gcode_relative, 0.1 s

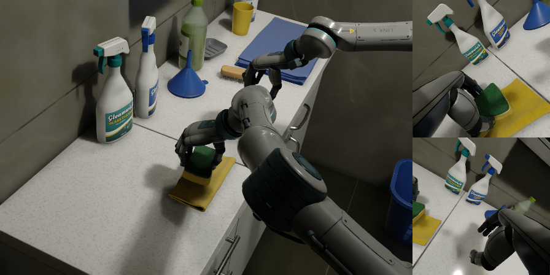R 642 -205 1013, 2 11 -99, 100 4 2, 40, tips 15 20 122, 21 75 123, 4 75 123, -12 75 120, -27 78 107. L 640 14 936, 1 0 -100, -96 -27 -1, 45, tips 16 -13 123, 21 -73 123, 4 -73 123, -13 -69 120, -28 -68 108. Camera 142 731 1689, 44 -65 -62, -77 -62 10

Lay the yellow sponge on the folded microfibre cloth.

T2 G91 G1 X-0.8 Y-1.5 Z-7.4 A0.0 B0.0 C0.0 S30.2
